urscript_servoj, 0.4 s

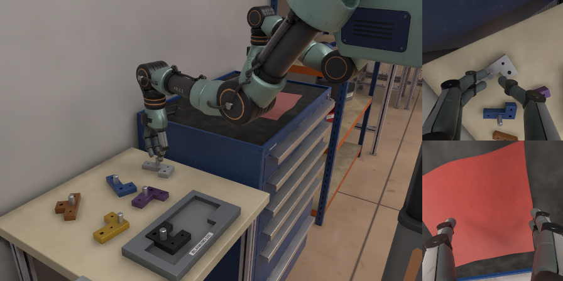R joints 27 0 88 0 -115 -90, 544 -238 1033, 0 0 -100, 0 100 0, 126, tips 0 -75 146, 12 74 147, -12 74 147. L joints 29 -5 64 -4 -92 -12, 570 200 917, 0 0 -100, -97 25 0, 19, tips 0 18 146, 12 -17 147, -12 -18 146. Torso joints 885. Base. Camera -180 801 1416, 60 -67 -43, -74 -67 2
servoj([0.4729, -0.0002, 1.5335, -0.0014, -2.0054, -1.5704]) # right
rq_move(0) # right
set_thumb([0.000, -0.075, 0.146]) # right
set_index([0.012, 0.074, 0.147]) # right
set_middle([-0.012, 0.074, 0.147]) # right
servoj([0.5022, -0.0790, 1.1109, -0.0714, -1.6112, -0.2138]) # left
rq_move(217) # left
set_thumb([0.000, 0.018, 0.146]) # left
set_index([0.012, -0.017, 0.147]) # left
set_middle([-0.012, -0.018, 0.146]) # left
set_torso([0.885])
set_base([0.000, 0.000, 0.0000])

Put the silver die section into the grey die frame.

servoj([0.4724, -0.0006, 1.5347, -0.0017, -2.0059, -1.5705]) # right
servoj([0.5094, -0.0756, 1.0311, -0.0682, -1.5362, -0.2097]) # left
rq_move(248) # left
set_thumb([0.000, 0.010, 0.146]) # left
set_index([0.012, -0.010, 0.147]) # left
set_middle([-0.012, -0.010, 0.146]) # left
set_base([0.000, 0.000, 0.0002])
